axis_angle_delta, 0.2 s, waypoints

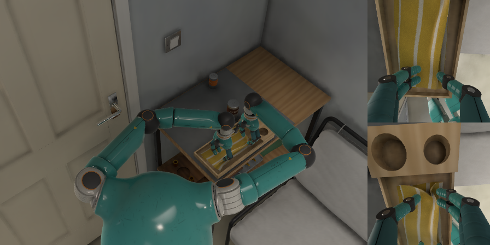R 493 -339 46, -2 -2 -100, -74 -68 3, 30, tips 0 -24 145, 12 23 146, -12 23 147. L 393 -226 46, 1 1 -100, -74 -68 -1, 30, tips 0 24 146, 12 -23 147, -12 -23 147. Base. Camera -665 -126 1604, 62 4 -79, 6 -100 1

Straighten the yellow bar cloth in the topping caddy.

right position: 0.0 0.0 -0.8; rotation: 0.32 -0.95 0.02 0.2; gripper: 3.0; thumb: 0.0 0.0 0.0; index: 0.0 0.0 0.0; middle: 0.0 0.0 0.0
left position: 0.0 -0.1 -1.0; rotation: 0.66 -0.75 0.11 0.1; gripper: 3.1; thumb: 0.0 0.0 0.0; index: 0.0 0.0 0.0; middle: 0.0 0.0 0.0
